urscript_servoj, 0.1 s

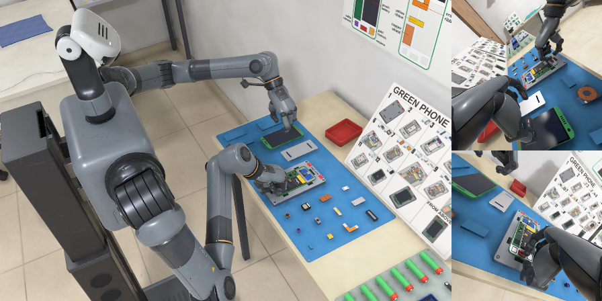R joints 10 26 -53 124 -11 -95 66, 442 -64 23, -1 -2 -100, 99 -16 0, 0, tips 17 34 108, 25 58 109, 6 44 75, -13 40 66. L joints 44 48 -38 96 89 -73 -43, 583 124 87, 0 0 -100, -11 99 0, 22, tips 17 -19 108, 26 -73 110, 6 -44 75, -13 -40 67. Torso joints 682. Base. Camera 71 -787 981, 23 69 -69, 91 -41 -11
servoj([0.1764, 0.4454, -0.9227, 2.1630, -0.1968, -1.6618, 1.1531]) # right
rq_move(255) # right
set_thumb([0.017, 0.034, 0.108]) # right
set_index([0.025, 0.058, 0.109]) # right
set_middle([0.006, 0.044, 0.075]) # right
set_ring([-0.013, 0.040, 0.066]) # right
servoj([0.7670, 0.8454, -0.6715, 1.6682, 1.5574, -1.2661, -0.7459]) # left
rq_move(196) # left
set_thumb([0.017, -0.019, 0.108]) # left
set_index([0.026, -0.073, 0.110]) # left
set_middle([0.006, -0.044, 0.075]) # left
set_ring([-0.013, -0.040, 0.067]) # left
set_torso([0.682])
set_base([0.000, 0.000, 0.0000])

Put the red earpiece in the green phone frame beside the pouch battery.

servoj([0.1733, 0.4455, -0.9264, 2.1511, -0.2004, -1.6497, 1.1577]) # right
rq_move(254) # right
set_middle([0.006, 0.044, 0.074]) # right
rq_move(195) # left
set_index([0.026, -0.072, 0.110]) # left
set_middle([0.006, -0.043, 0.074]) # left
set_base([0.000, 0.000, -0.0002])
